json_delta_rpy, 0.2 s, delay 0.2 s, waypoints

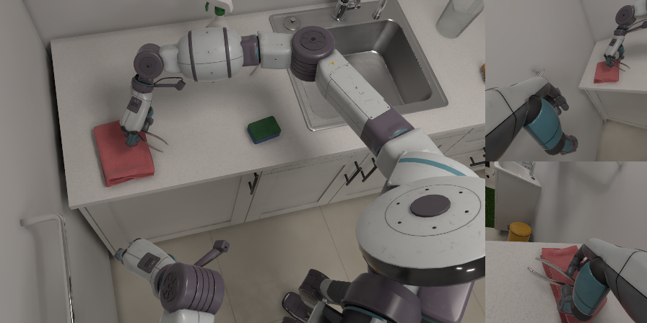R 814 -93 49, -1 4 -100, -3 100 4, 10, tips 24 36 133, 26 76 135, 9 55 79. L 501 249 305, -1 0 -100, -100 0 1, 60, tips 21 -18 153, 30 -98 155, 5 -98 154. Camera 322 365 1300, 13 -40 -91, -86 -50 10

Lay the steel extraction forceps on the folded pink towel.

{"right": {"position": {"x": 39.7, "y": 47.2, "z": -1.4}, "rotation": {"roll": 0.1, "pitch": -0.7, "yaw": -28.7}, "grip": 0.00, "thumb": {"thumb_x": 1.1, "thumb_y": 11.8, "thumb_z": -4.2}, "index": {"index_x": 2.4, "index_y": -11.6, "index_z": -5.3}, "middle": {"middle_x": 0.0, "middle_y": 0.0, "middle_z": -0.1}}, "left": {"position": {"x": -0.3, "y": -0.1, "z": 0.2}, "rotation": {"roll": 0.1, "pitch": -0.2, "yaw": -0.7}, "thumb": {"thumb_x": 0.1, "thumb_y": -0.8, "thumb_z": -0.2}, "index": {"index_x": -0.3, "index_y": -0.4, "index_z": 0.0}, "middle": {"middle_x": 0.0, "middle_y": 0.1, "middle_z": 0.0}}}
